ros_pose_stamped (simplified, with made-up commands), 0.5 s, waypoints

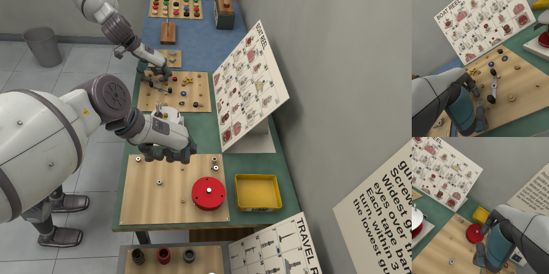R 623 -235 168, 0 0 -100, 100 -1 0, 12, tips 24 35 133, 26 81 135, 9 54 93. L 553 273 -2, 0 0 -100, -100 -8 0, 15, tips 24 -33 133, 26 -82 134, 9 -54 93. Base. Camera 643 -603 728, 11 62 -78, 99 -7 8
right_pose: {position: {x: 0.6227, y: -0.2350, z: 0.1682}, orientation: {x: 0.710, y: 0.704, z: 0.000, w: 0.001}}
right_gripper: {position: 0.0117}
right_thumb: {thumb_x: 0.0243, thumb_y: 0.0354, thumb_z: 0.1332}
right_index: {index_x: 0.0258, index_y: 0.0806, index_z: 0.1353}
right_middle: {middle_x: 0.0088, middle_y: 0.0544, middle_z: 0.0928}
left_pose: {position: {x: 0.5532, y: 0.2730, z: -0.0016}, orientation: {x: -0.736, y: 0.677, z: 0.001, w: 0.001}}
left_gripper: {position: 0.0146}
left_thumb: {thumb_x: 0.0244, thumb_y: -0.0332, thumb_z: 0.1330}
left_index: {index_x: 0.0258, index_y: -0.0823, index_z: 0.1342}
left_middle: {middle_x: 0.0086, middle_y: -0.0541, middle_z: 0.0927}
base: {forward: 0.0000, left: 0.0000, turn_left: 0.000}

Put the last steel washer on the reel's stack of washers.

right_pose: {position: {x: 0.6229, y: -0.2350, z: 0.1682}, orientation: {x: 0.709, y: 0.705, z: -0.002, w: 0.004}}
right_gripper: {position: 0.0114}
right_thumb: {thumb_x: 0.0235, thumb_y: 0.0348, thumb_z: 0.1333}
right_index: {index_x: 0.0257, index_y: 0.0806, index_z: 0.1352}
right_middle: {middle_x: 0.0087, middle_y: 0.0545, middle_z: 0.0929}
left_pose: {position: {x: 0.5522, y: 0.2730, z: -0.0041}, orientation: {x: -0.736, y: 0.678, z: 0.001, w: -0.003}}
left_gripper: {position: 0.0065}
left_thumb: {thumb_x: 0.0244, thumb_y: -0.0382, thumb_z: 0.1330}
left_index: {index_x: 0.0266, index_y: -0.0752, index_z: 0.1352}
left_middle: {middle_x: 0.0086, middle_y: -0.0542, middle_z: 0.0928}
base: {forward: -0.0005, left: -0.0001, turn_left: 0.000}
